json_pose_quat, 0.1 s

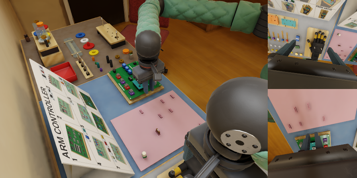R 699 -260 76, -1 0 -100, 100 5 -1, 16. L 806 147 233, 0 0 -100, 0 -100 0, 110. Camera 975 214 628, -29 -65 -71, -89 46 -6
{"right": {"position": [0.699, -0.260, 0.076], "rotation": [0.003, -0.688, -0.725, 0.002], "gripper": 0.016}, "left": {"position": [0.806, 0.147, 0.233], "rotation": [0.001, -1.000, 0.000, 0.001], "gripper": 0.110}}

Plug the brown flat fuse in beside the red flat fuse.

{"right": {"position": [0.717, -0.207, 0.070], "rotation": [0.000, -0.689, -0.725, 0.000]}, "left": {"position": [0.806, 0.148, 0.233]}}
